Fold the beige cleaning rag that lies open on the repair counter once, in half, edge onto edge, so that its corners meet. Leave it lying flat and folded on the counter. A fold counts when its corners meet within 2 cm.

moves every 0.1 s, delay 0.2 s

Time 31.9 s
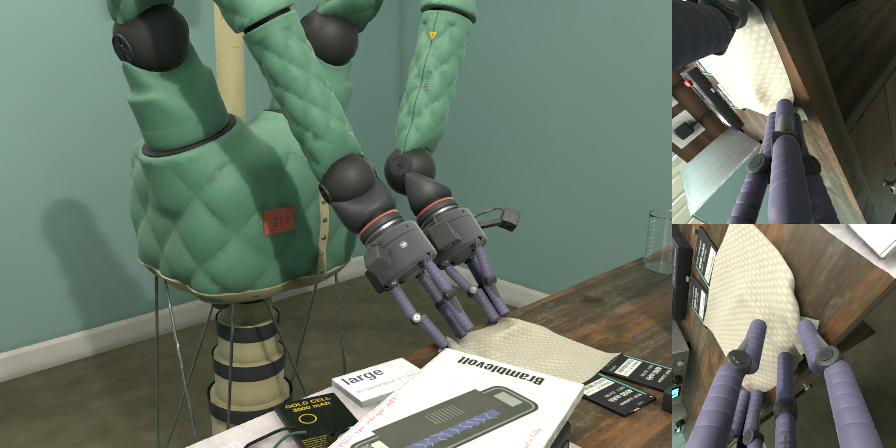C515 R537590450554568451416543467033e460473483 L556590467545569444453572550004e543468531

R499501500500500500500
hold
hold
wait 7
R499502500499500503500
R500504500497500506509
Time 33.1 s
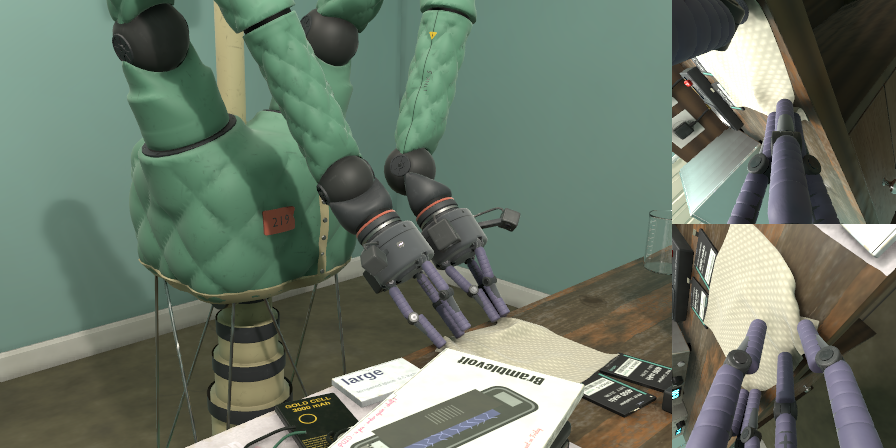C515 R537590450554568450416543467033e460473483 L556590467545569444452572550004e543468531

R499504499497500506500
R498502497498500504518
R496502495
R496503495
hold
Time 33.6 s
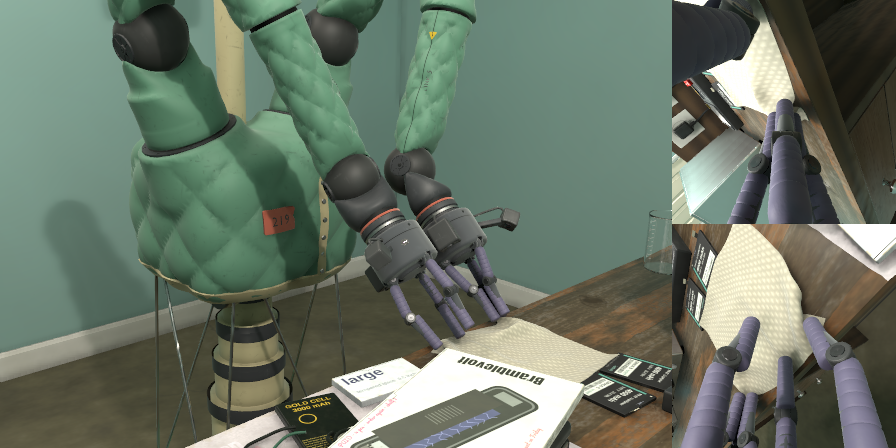C515 R537590449551569448414538466050e462473483 L556590467545569444452572550004e543468531

hold
R498502498
hold
hold
hold
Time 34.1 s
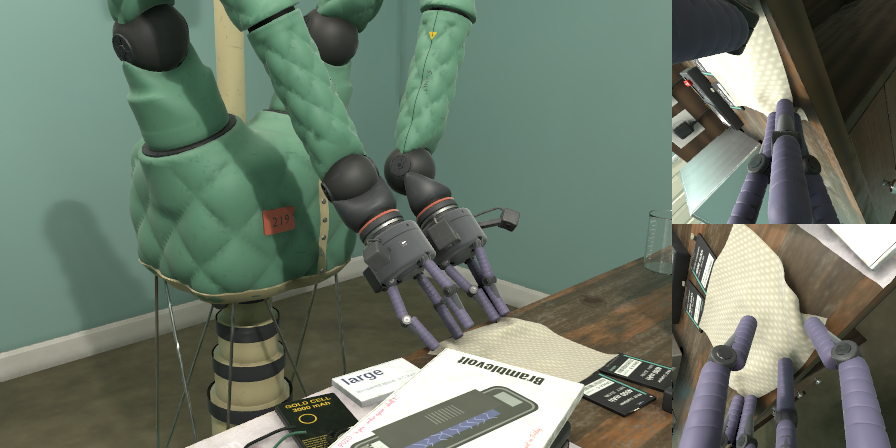C515 R537589449551569448414538466050e462473483 L556590467545569444452572550004e543468531

hold
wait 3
R499499499
R499496499500500501490
R498495499498498500490
R497496500496496498490
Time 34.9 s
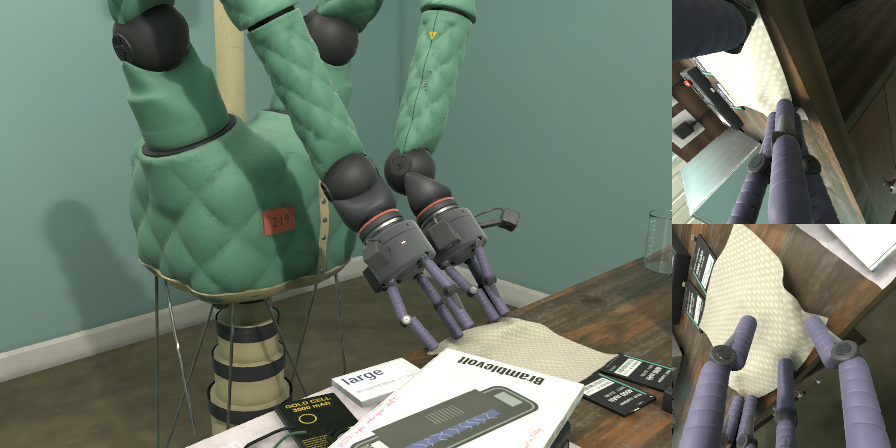C515 R536589448551569448414537466050e461472483 L556590467545569444452572550004e543468531

R496500500495494496490e489509505
R496503500494493495487e486515508
R498506499e488518511
R498509500497497498491e493516509
R500508500
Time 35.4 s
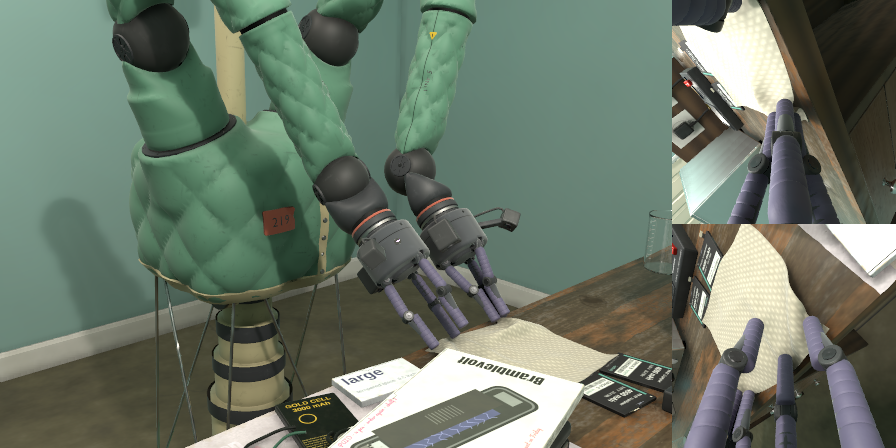C515 R535589449556564448417538459028e457475485 L556590467545569444452572550004e543468531

R500506502500499500494
R500506503
R501505503501500500497
R501506504e508502497
R501506504501500500493e508501496
